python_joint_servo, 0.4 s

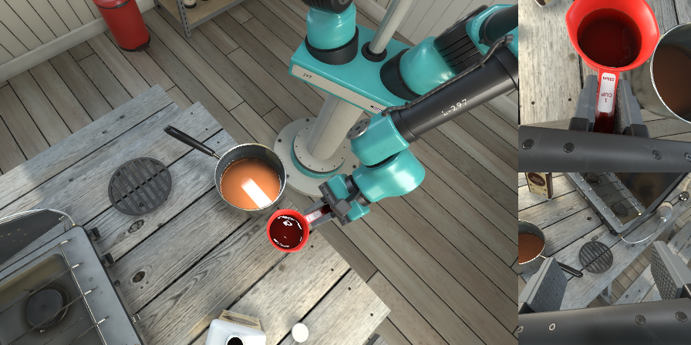R joints 17 -4 108 50 28 69, 518 -422 467, 86 28 -42, 47 -76 45, 94. L joints -18 37 116 14 -13 143, 639 60 179, 62 -40 -67, -54 -84 0, 19. Camera 819 -7 755, -33 -15 -93, -50 86 4
right.servo_j([0.289, -0.072, 1.877, 0.881, 0.484, 1.197])
right.gripper.move(0.094)
left.servo_j([-0.312, 0.651, 2.020, 0.247, -0.227, 2.494])
left.gripper.move(0.019)

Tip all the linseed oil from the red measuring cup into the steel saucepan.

left.servo_j([-0.442, 0.658, 2.065, 0.378, -0.279, 2.443])
left.gripper.move(0.000)
